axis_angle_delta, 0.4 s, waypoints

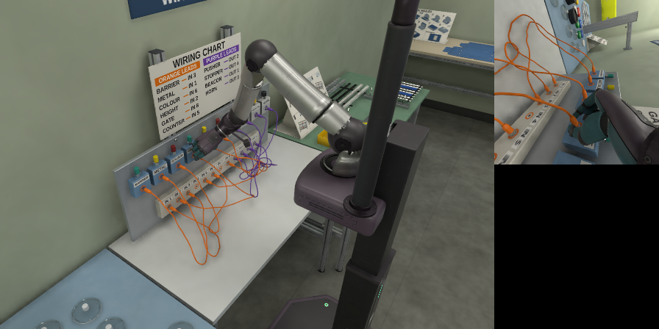R 626 70 237, 64 5 -77, -8 100 0, 5, tips 15 32 124, 15 61 126, 6 44 74, -10 40 66, -21 39 60. Base. Camera -252 930 1055, 49 -66 -58, -81 -59 0

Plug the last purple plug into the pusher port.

position: 0.0 -0.1 0.0; gripper: 0.0; thumb: 0.2 1.8 -0.7; index: 0.4 -2.2 -0.8; middle: 0.0 0.0 -0.3; ring: 0.0 0.0 -0.3; little: 0.0 0.0 -0.3
base: 0.0 0.0 0.0
